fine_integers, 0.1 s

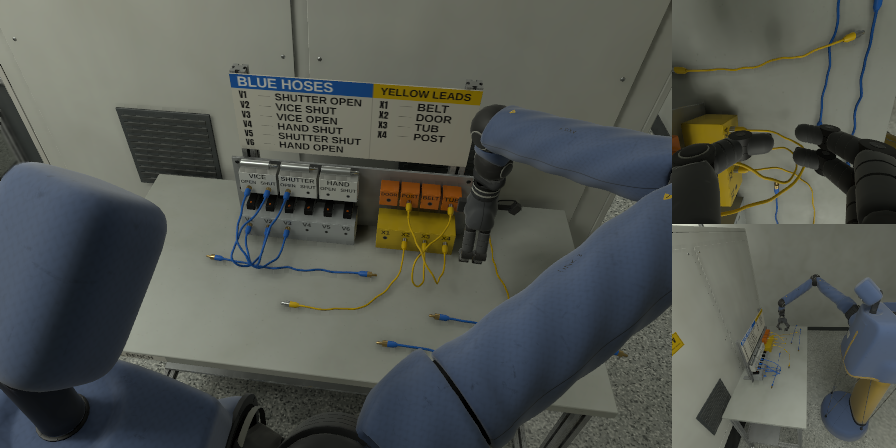R 760 -473 166, 0 0 -100, -100 4 0, 23, tips 0 -23 159, 15 22 160, -15 22 160. Base. Camera -105 -270 1073, 70 10 -71, 14 -99 0
75985,-47280,16560,-21770,22610,22,2250,0,-2330,15885,1517,2165,15989,-1517,2175,15966,0,0,0

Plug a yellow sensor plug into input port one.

72923,-50508,15203,-25847,17892,27,2226,0,-2395,15906,1517,2208,16003,-1517,2190,15988,1,1,0
